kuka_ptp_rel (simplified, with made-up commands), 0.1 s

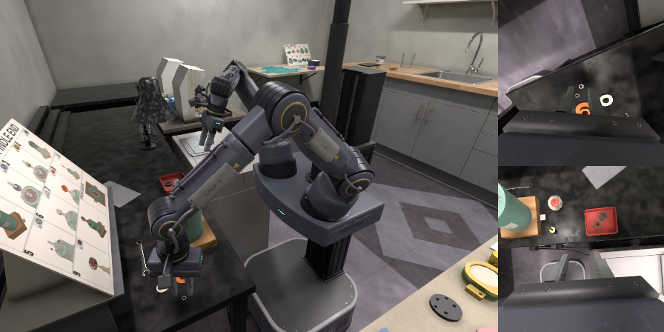R joints 87 41 123 134 -65 78 57, 335 -241 953, 38 0 -93, 0 -100 0, 48. L joints -14 51 -21 78 -5 53 65, 565 197 800, 0 0 -100, 88 -48 0, 26. Torso joints 440. Base. Camera 609 622 1366, -41 -77 -49, -88 48 0

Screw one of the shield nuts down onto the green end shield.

L: PTP_REL {A1 0.30, A2 0.54, A3 -0.01, A4 0.33, A5 0.29, A6 -1.08, A7 0.44}
L: GRIP(26.5)
